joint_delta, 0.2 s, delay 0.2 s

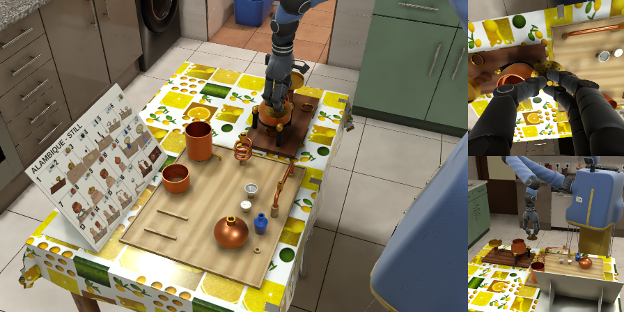R joints 124 31 -119 114 -69 22 67, 694 -130 215, 0 1 -100, -22 98 1, 0, tips 0 -10 176, 15 11 178, -15 5 177. Torso joints 580. Base. Camera -27 792 1046, 52 -53 -67, -71 -71 0

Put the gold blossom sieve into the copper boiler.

R502518469447494505423500t500506498i500495498m500497499 B500500500
